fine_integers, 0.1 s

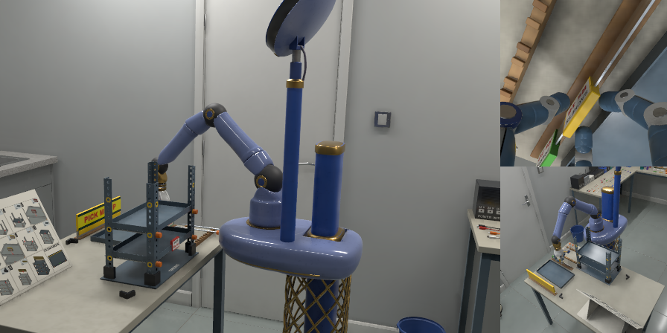R 548 -47 46, 0 0 -100, 100 3 0, 34, tips 0 -24 146, 22 13 146, -22 13 147. Base. Camera -498 1845 738, 32 -93 -20, -94 -33 3
54793,-4674,4576,-21897,-22514,29,3386,0,-2369,14626,2188,1254,14629,-2239,1299,14653,0,0,0

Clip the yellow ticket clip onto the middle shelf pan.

54792,-4678,4584,-21898,-22513,31,2715,0,-1969,14626,1788,1054,14629,-1839,1099,14653,2,0,0
